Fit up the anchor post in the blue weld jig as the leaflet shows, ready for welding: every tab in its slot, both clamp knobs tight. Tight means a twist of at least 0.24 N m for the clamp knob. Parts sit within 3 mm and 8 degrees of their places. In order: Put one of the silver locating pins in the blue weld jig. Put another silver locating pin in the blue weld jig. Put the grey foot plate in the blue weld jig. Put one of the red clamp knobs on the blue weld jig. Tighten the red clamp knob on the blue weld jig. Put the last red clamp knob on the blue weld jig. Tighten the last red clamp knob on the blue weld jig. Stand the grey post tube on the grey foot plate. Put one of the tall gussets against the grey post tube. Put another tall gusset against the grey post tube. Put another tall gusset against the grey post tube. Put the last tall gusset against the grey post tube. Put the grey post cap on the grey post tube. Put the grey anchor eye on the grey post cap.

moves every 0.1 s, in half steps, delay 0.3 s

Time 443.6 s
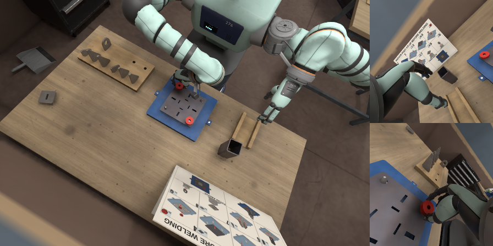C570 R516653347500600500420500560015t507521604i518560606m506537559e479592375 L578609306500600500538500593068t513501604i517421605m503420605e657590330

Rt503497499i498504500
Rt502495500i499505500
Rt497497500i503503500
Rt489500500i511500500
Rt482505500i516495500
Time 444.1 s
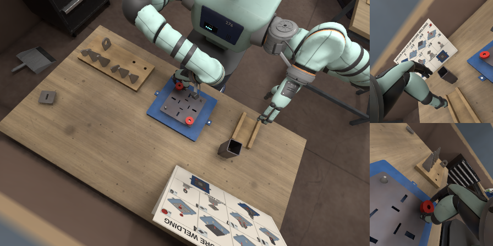C570 R516653347500600500420500560021t515518604i511565605m506537559e479592375 L578609306500600500538500593068t513501604i517421605m503420605e657590330

Rt483508500i516492500
Rt491509500i509491500
Rt500511499i500490499
Rt507512499i494488498
Rt509511499i493489498
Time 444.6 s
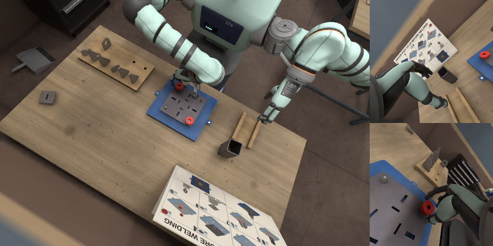C570 R516653347500600500420500560014t495522605i530559606m506537559e479592375 L578609306500600500538500593068t513501604i517421605m503420605e657590330

Rt510507500i494492498
Rt510506500i494493498
Rt511506499i493493497
Rt512506498i492493497
Rt513507497i491493497
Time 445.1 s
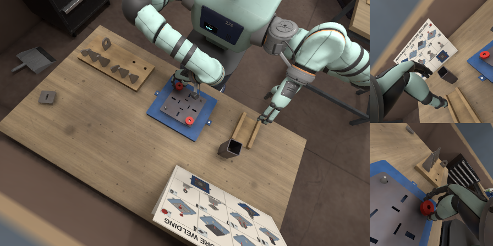C570 R516653347500600500420500560008t498526604i527555606m506537559e479592375 L578609306500600500538500593068t513501604i517421605m503420605e657590330

Rt513508497i491492497
Rt513510497i492491497
Rt511511497i495490498
Ri497489498
Rt503498500i498502500
